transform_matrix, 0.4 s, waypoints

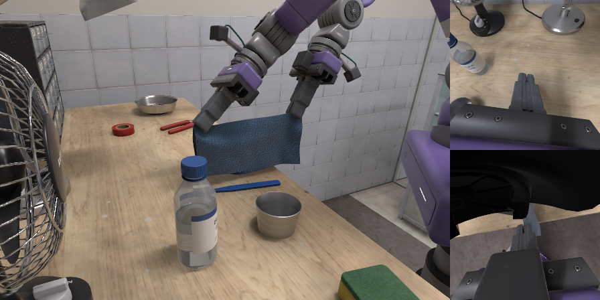R 417 84 1015, 26 50 -83, 69 -69 -20, 2. L 563 230 1017, 42 62 -66, 69 -69 -21, 2. Camera 342 706 1192, 32 -86 -40, -94 -35 1
right matrix: 0.671 0.695 0.259 0.417 0.522 -0.690 0.501 0.084 0.527 -0.201 -0.826 1.015; gripper: 0.002
left matrix: 0.589 0.692 0.418 0.563 0.368 -0.690 0.623 0.230 0.720 -0.213 -0.661 1.017; gripper: 0.002

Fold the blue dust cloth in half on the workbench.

right matrix: 0.671 0.695 0.258 0.417 0.522 -0.690 0.501 0.084 0.527 -0.202 -0.826 1.015
left matrix: 0.589 0.691 0.419 0.563 0.367 -0.690 0.624 0.230 0.720 -0.214 -0.660 1.017; gripper: 0.001
